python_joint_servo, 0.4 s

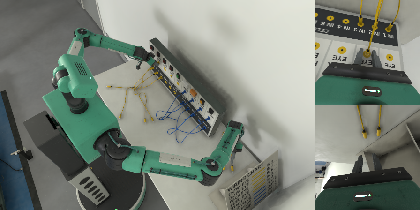R joints 78 50 -97 66 72 -108 154, 584 -554 906, -47 -43 -77, 67 -74 0, 30. L joints 89 51 -103 101 -127 51 -121, 719 265 992, 64 -8 -77, 13 99 0, 27. Torso joints 685. Base. Camera -26 -627 2127, 37 43 -82, 77 -64 0
right.servo_j([1.354, 0.875, -1.685, 1.151, 1.259, -1.884, 2.689])
right.gripper.move(0.030)
left.servo_j([1.562, 0.891, -1.793, 1.766, -2.224, 0.892, -2.115])
left.gripper.move(0.027)
torso.move(0.685)
base.move(0.000, 0.000, 0.000)

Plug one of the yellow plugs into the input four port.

left.servo_j([1.570, 0.899, -1.790, 1.780, -2.216, 0.902, -2.117])
left.gripper.move(0.026)
